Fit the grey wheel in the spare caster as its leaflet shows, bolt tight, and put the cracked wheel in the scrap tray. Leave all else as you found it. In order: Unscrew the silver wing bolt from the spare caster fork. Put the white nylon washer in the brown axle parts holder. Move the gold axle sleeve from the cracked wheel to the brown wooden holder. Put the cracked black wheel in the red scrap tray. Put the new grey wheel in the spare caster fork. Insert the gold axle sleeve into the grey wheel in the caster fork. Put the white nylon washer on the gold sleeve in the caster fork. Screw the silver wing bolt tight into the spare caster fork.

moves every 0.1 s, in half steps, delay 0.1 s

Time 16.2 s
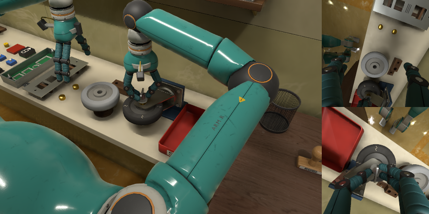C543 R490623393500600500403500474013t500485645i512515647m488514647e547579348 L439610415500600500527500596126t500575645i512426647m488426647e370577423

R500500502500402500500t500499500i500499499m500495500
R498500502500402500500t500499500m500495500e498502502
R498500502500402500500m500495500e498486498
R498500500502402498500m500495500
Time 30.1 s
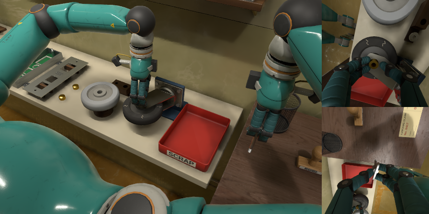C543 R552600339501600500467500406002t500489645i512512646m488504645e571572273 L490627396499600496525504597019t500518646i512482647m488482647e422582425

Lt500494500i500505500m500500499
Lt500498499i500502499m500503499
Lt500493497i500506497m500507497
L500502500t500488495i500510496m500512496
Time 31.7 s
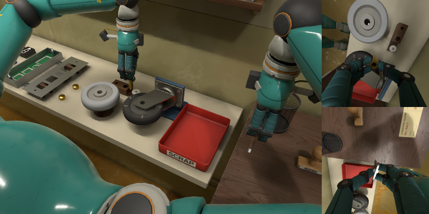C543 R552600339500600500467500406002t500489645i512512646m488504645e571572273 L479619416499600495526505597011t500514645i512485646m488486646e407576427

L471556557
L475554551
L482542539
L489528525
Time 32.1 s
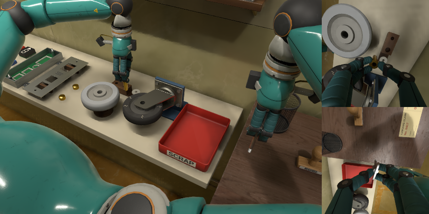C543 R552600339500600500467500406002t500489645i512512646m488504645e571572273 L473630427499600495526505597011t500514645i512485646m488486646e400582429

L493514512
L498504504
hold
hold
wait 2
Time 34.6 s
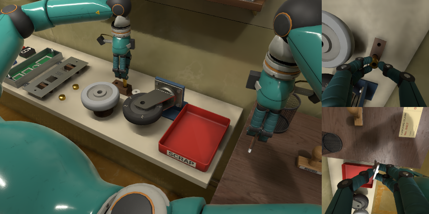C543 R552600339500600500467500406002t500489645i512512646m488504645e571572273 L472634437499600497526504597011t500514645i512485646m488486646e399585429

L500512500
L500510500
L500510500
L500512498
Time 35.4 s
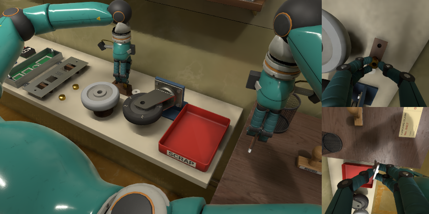C543 R552600339500600500467500406002t500489645i512512646m488504645e571572273 L472639436499600497526504597011t500514645i512485646m488486646e399587430

Lt500501500i500499500m500499500
Lt500502500i500498500m500498500
Lt500503500i500497500m500497500
Lt500504500i500496500m500496500
Lt500509500i500491500m500491500
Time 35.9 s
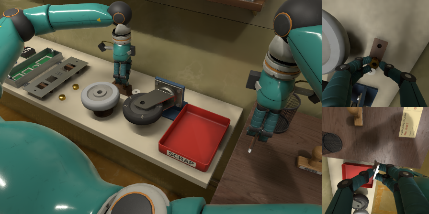C543 R552600339500600500467500406002t500489645i512512646m488504645e571572273 L472640436499600497526504597018t500517646i512483646m488483647e399587430

Lt500507500i500493500m500493500
Lt500505500i500496500
hold
hold
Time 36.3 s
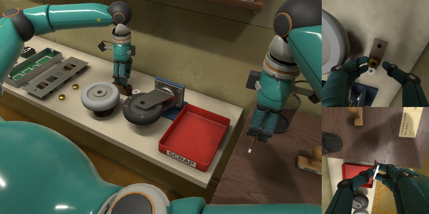C543 R552600339500600500467500406002t500489645i512512646m488504645e571572273 L472639436499600497526504597033t500525646i512476646m488475647e399587430

hold
L500484500
L500470500498500500500
L500462494498498500500
L503464484500496500500t500504500i500496500m500496500
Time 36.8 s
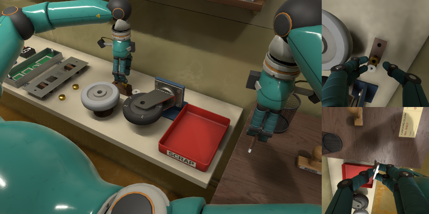C543 R552600339500600500467500406002t500489645i512512646m488504645e571572273 L472634436499600496525504597033t500525646i512476646m488475647e399585429

L508462464504490500500t500513500i500487500m500488500
L513460445504484500500t500520500i500480500m500480500
L518464431504482500500t500525500i500475500m500475500
L524470427504482500500t500527500i500473500m500473500
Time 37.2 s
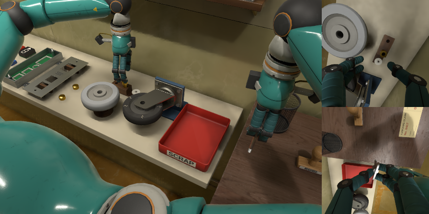C543 R552600339500600500467500406002t500489645i512512646m488504645e571572273 L474626425500600499515501599069t500544646i512458647m488457647e401581428

L532482428502482500500t500527499i500476500m500474499e536476492
L538492428500482500500t500520500i500477500m500480500
L542498428500484500500t500512500i500485499m500487499
L542500430500486500500t500506500m500492499
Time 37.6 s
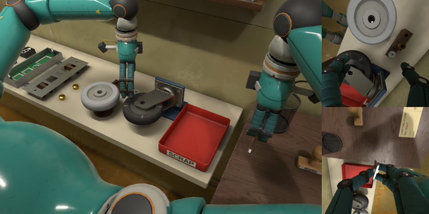C543 R552600339500600500467500406002t500489645i512512646m488504645e571572273 L482624409500600500502500600126t500572646i512428647m488430647e410577426

L539502436500486500500t500504499
L535502442498486500500t500502499i500499500m500498500
L526502457498490500500
L517500473500494500500
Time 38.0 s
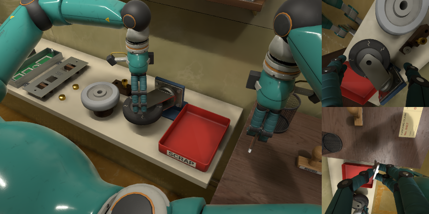C543 R553600339501600500467500406002t500489645i512512646m488504645e571572273 L489624397499600500493500600126t500575645i512426646m488426646e420575424

L509500486
hold
hold
hold
hold
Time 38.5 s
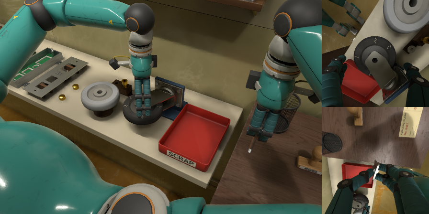C543 R552600339500600500467500406002t500489645i512512646m488504645e571572273 L490624395499600500492500600126t500575645i512426647m488426647e422575423

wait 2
L500512500
L500526500500498498500
L500530500
L498528500
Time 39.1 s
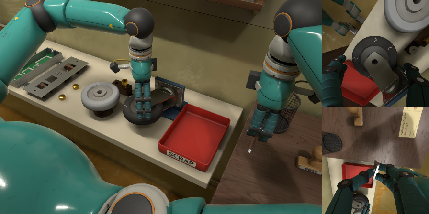C543 R552600339500600500467500406002t500489645i512512646m488504645e571572273 L490628395500600500491500600126t500575645i512426647m488426647e421577424

L498528500
L500526500t500495500i500504500m500504500
L500524500t500487500i500512500m500512500
L500522500i500512500m500512500
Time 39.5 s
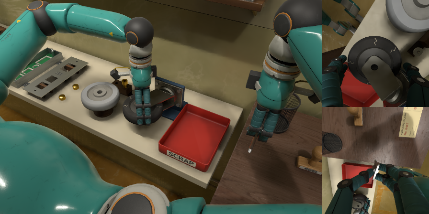C543 R552600339500600500467500406002t500489645i512512646m488504645e571572273 L490634395500600500491500600122t500569646i512430647m488430647e421580425

Lt500490500i500499500m500499500
L500508502t500490504i500509503m500509503
Lt500476505i500521505m500521505
Lt500465504i500533505m500534505
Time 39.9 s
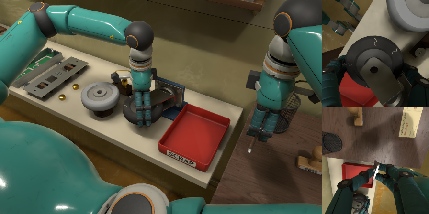C543 R552600339501600500467500406002t500489645i512512646m488504645e571572273 L490635395501600500491500600118t500566646i512431646m488431646e421581425

Lm500531505
L498500502t500463502i500532504m500531504
L498498500i500531503
L493498490
L483496475
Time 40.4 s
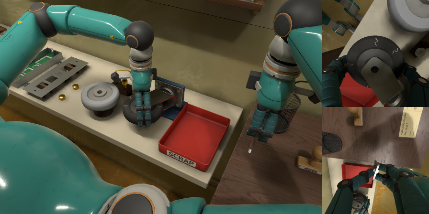C543 R553600339500600500467500406002t500489645i512512646m488504645e571572273 L490635395500600500491500600117t500567646i512433647m488433647e421581425

L476496459
L473496449
L469496440
L467496434
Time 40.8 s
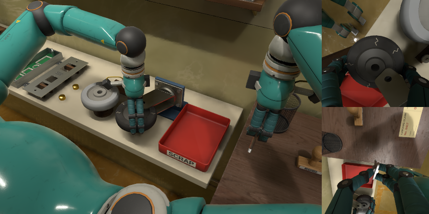C543 R552600339500600500467500406002t500489645i512512646m488504645e571572273 L484635384500600500491500600117t500567646i512433647m488433647e421579425

L480496425e525482487
L504496422e549484478
L545496434e572486468
L583498452
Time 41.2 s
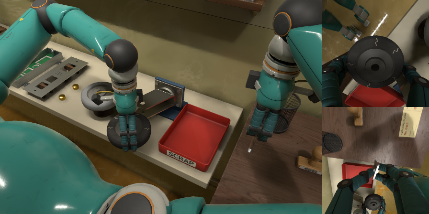C543 R552600339501600500467500406002t500489645i512512646m488504645e571572273 L485634369501600500491500600117t500567646i512433647m488433647e430576420

L602498469
L603498483
L598498503
L589498523
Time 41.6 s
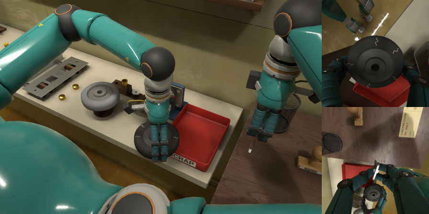C543 R553600339501600500467500406002t500489645i512512646m488504645e571572273 L506634365500600500491500600117t500567646i512433647m488433647e447577410

L580498540
L576498550
L569498554
L564496549
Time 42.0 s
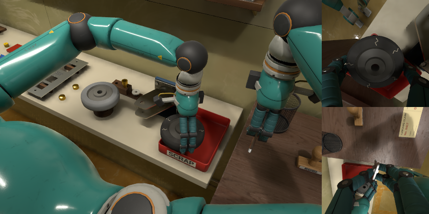C543 R552600339501600500467500406002t500489645i512512646m488504645e571572273 L523635374500600500491500600117t500567646i512433647m488433647e455580403

L546496538
L531498526
L515498515
hold
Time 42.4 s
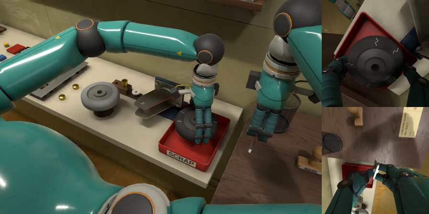C543 R553600339501600500467500406002t500489645i512512646m488504645e571572273 L531635379500600500491500600117t500567646i512433647m488433647e459581399

hold
hold
hold
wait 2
L500516500
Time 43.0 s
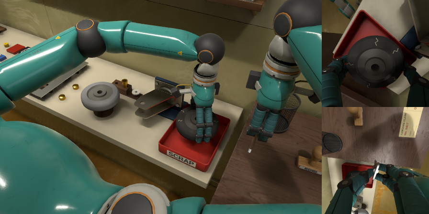C543 R553600339500600500467500406002t500489645i512512646m488504645e571572273 L531635379500600500491500600117t500567646i512433647m488433647e458581399

L502534500
L502544500
L500540500
L498530500
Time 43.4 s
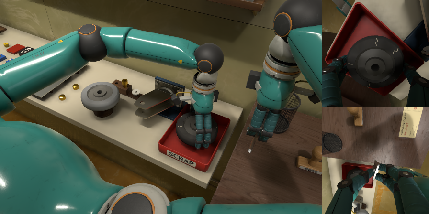C543 R553600339500600500467500406002t500489645i512512646m488504645e571572273 L531643380500600500491500600117t500567646i512433647m488433647e459586400

L500522500
L500514498
L500510498t500472502i500522503m500522503
Lt500491502i500507502m500507502
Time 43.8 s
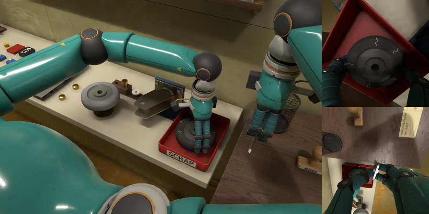C543 R553600339500600500467500406002t500489645i512512646m488504645e571572273 L531647380500600500491500600117t500567646i512433647m488433647e459588400

L500500500t500501500i500499500m500499500
Lt500502500i500498500m500498500
Lt500502500i500497500m500497500
Lt500503500i500496500m500496500
Lt500506500i500496500m500496500
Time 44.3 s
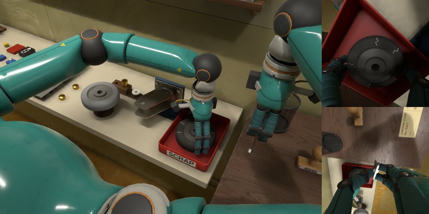C543 R552600339500600500467500406002t500489645i512512646m488504645e571572273 L531647380500600500491500600124t500571645i512430647m488430647e459588400

Lt500504500
hold
hold
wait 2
L500478500
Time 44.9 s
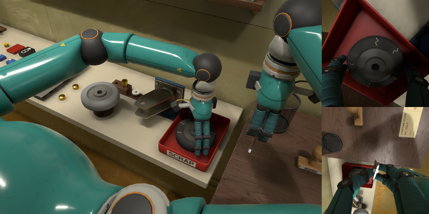C543 R552600339500600500467500406002t500489645i512512646m488504645e571572273 L531647380500600500491500600126t500576645i512426647m488426647e459588400

L500454500
L498438500
L492436502
L470440504
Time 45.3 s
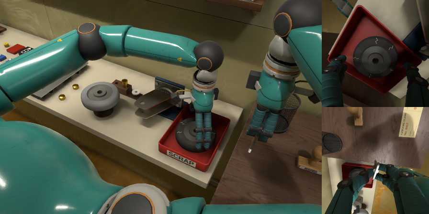C543 R552600339500600500467500406002t500489645i512512646m488504645e571572273 L530635379501600500491500600126t500576645i512426647m488426647e458582400

L444448505500502502500
L423456508
L409462511
L403472517
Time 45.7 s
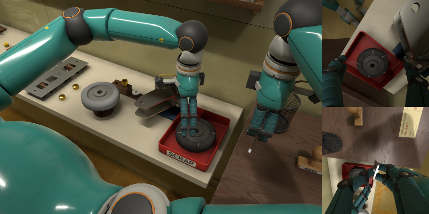C543 R552600339500600500467500406002t500489645i512512646m488504645e571572273 L515626381500600500492500600126t500576645i512426647m488426647e446575410

L403482525
L404492533
L406496539
L406500541
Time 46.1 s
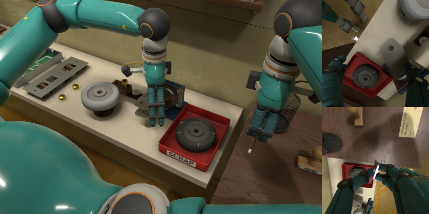C543 R552600339500600500467500406002t500489645i512512646m488504645e571572273 L495623388501600500492500600126t500576645i512426647m488426647e427574421

L406502543
L408504545
L409504549
L413506552e397504511
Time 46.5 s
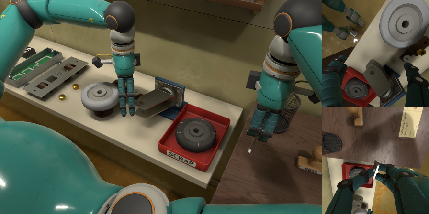C543 R552600339500600500467500406002t500489645i512512646m488504645e571572273 L475624399500600500492500600126t500576645i512426647m488426647e406576427

L417506552
L426506546
L436506539
L454504530
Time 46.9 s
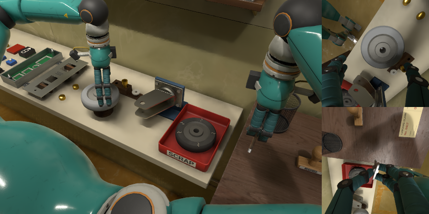C543 R552600339500600500467500406002t500489645i512512646m488504645e571572273 L458625409500600500492500600126t500576645i512426647m488426647e387577427

L471504519
L486502509
hold
hold
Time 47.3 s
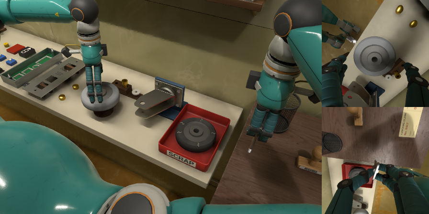C543 R552600339500600500467500406002t500489645i512512646m488504645e571572273 L454625412500600500492500600126t500576645i512426647m488426647e382578426

hold
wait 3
L500512500
L500526498500498498500
L500532498
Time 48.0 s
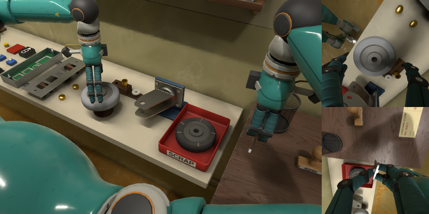C543 R552600339500600500467500406002t500489645i512512646m488504645e571572273 L455627412500600500492500600126t500576645i512426647m488426647e382579427

L500530500
L500528500
L500526500t500495500i500504500m500504500
L500522500t500488500i500512500m500512500
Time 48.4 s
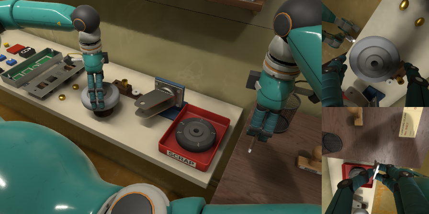C543 R552600339500600500467500406002t500489645i512512646m488504645e571572273 L455633411500600500491500600126t500575645i512426647m488426647e382581427

L500520498t500488500
L500514500t500490500i500498500m500498500
Lt500495502i500505502m500505502
Lt500482505i500517504m500517504
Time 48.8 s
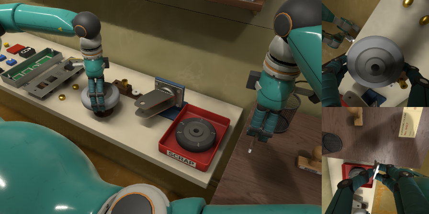C543 R552600339501600500467500406002t500489645i512512646m488504645e571572273 L455636412501600500491500600121t500567645i512429646m488429646e382583427

Lt500469505i500531505m500531505
L498500500t500464503i500531504m500531504
L498492502t500463502i500531503m500531503
L498484502t500462502m500530503
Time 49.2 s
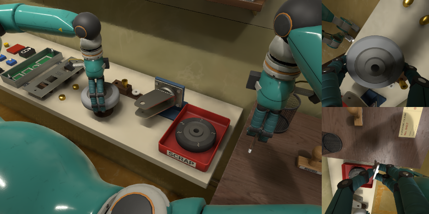C543 R553600339500600500467500406002t500489645i512512646m488504645e571572273 L455636411501600500491500600117t500567646i512433647m488433647e382582427

L500474500e498482496
L502472494m500529503
L511478481
L520488465
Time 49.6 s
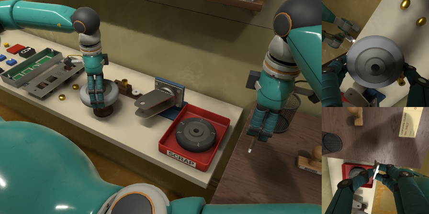C543 R552600339501600500467500406002t500489645i512512646m488504645e571572273 L455632411500600500491500600117t500567646i512433647m488433647e383580427

L526498455
L528504453
L528506453
L526508457
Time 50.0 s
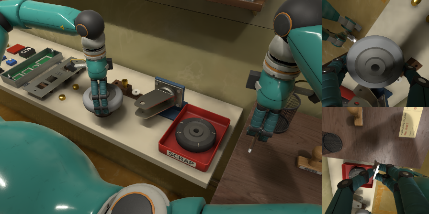C543 R552600339501600500467500406002t500489645i512512646m488504645e571572273 L460632401500600500491500600117t500567646i512433647m488433647e392579428

L522508463
L515508473
L509504484
hold
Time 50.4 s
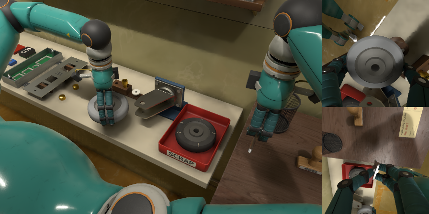C543 R553600339501600500467500406002t500489645i512512646m488504645e571572273 L464635394500600500491500600117t500567646i512433647m488433647e398580428

hold
hold
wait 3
L510496501
L520496501
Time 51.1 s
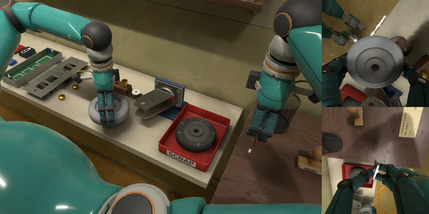C543 R552600339501600500467500406002t500489645i512512646m488504645e571572273 L465634394501600500491500600117t500567646i512433647m488433647e399580428

L526498501
L528498501502500500500
L530498502
L530498502
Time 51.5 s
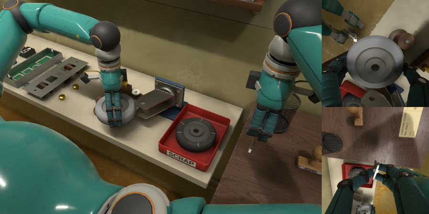C543 R552600339501600500467500406002t500489645i512512646m488504645e571572273 L471634394500600501491499600117t500567646i512433647m488433647e405580428

L534498504
L542498504
L548498502
L550498503
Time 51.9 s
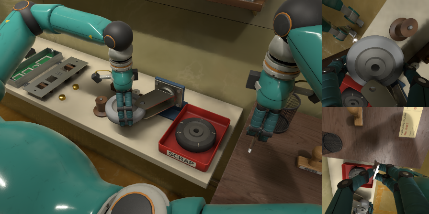C543 R552600339501600500467500406002t500489645i512512646m488504645e571572273 L480635395500600501491499600117t500567646i512433647m488433647e413581427

L544498502e534494492
L534496502
L524496501
L518498501
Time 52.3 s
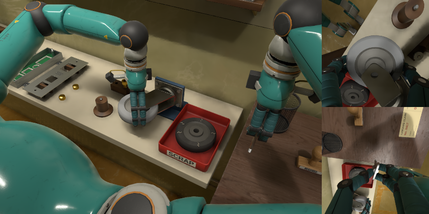C543 R552600339501600500467500406002t500489645i512512646m488504645e571572273 L488634395500600501491499600117t500567646i512433647m488433647e420581425

L514498501
L510498501
L506498500
L504502500t500472503i500523503m500522503
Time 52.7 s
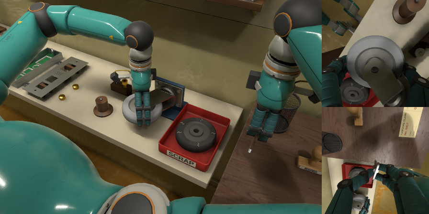C543 R552600339500600500467500406002t500489645i512512646m488504645e571572273 L490635395500600501491499600117t500567646i512433647m488433647e422581425

Lt500491502i500507502m500507502
Lt500501500i500499500m500499500
L500500500t500502500i500498500m500498500
Lt500503500i500497500m500497500
Lt500503500i500496500m500496500
Lt500505500i500496500m500496500
hold
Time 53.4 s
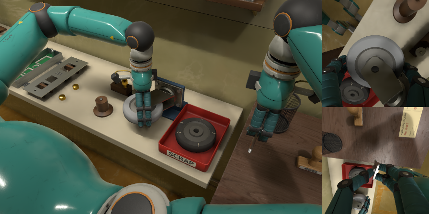C543 R552600339500600500467500406002t500489645i512512646m488504645e571572273 L491635395501600501491499600126t500573646i512428646m488428647e422581425

Lt500502500
hold
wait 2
L500482500
L498462500
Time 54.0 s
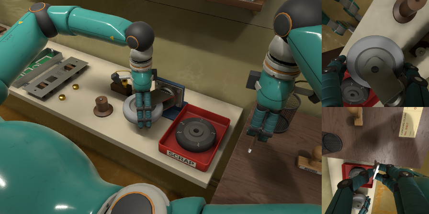C543 R552600339500600500467500406002t500489645i512512646m488504645e571572273 L490635395500600501491499600126t500576646i512426646m488426647e422580424

L496452504498502500500
L491456512498504502500t500495500i500505500m500504500
L480472531500508502500t500488500i500512500m500512500
L468488546500512500500t500489500i500512500m500512500
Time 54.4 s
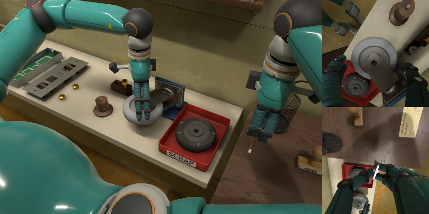C543 R552600339500600500467500406002t500489645i512512646m488504645e571572273 L489625397500600500493500600126t500573646i512429647m488429647e419577424

L461496552500516500500t500490500i500511500m500511500
L459496554500516500500t500493500i500511500m500511500
L461498556500516500500t500494500i500512500m500511500
L463500556500516500500t500494500i500511500m500511500
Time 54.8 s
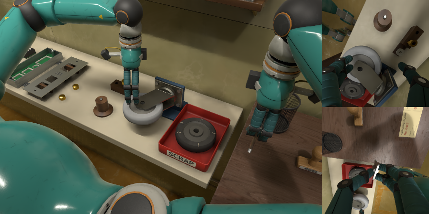C543 R552600339500600500467500406002t500489645i512512646m488504645e571572273 L481624409500600500504500600098t500560646i512444647m488444647e408578427

L469504553500514500500t500494499i500512500m500511500
L475510551498514500500t500493499i500512500m500511500
L479516549498514502500t500492500i500512500m500511500
L484520547496512502500t500491500i500512500m500512500
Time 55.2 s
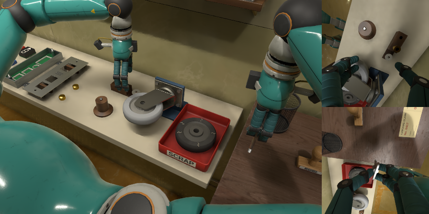C543 R552600339500600500467500406002t500489645i512512646m488504645e571572273 L475626420500600499516501599077t500552645i512459647m488457647e401581428

L488522545496512500500t500491500i500512500m500512500
L490524544498512500500t500491500i500512500m500512500
L492524542498508500500t500491500i500505500m500510500
L494524540498506500500t500488500i500506500m500506500
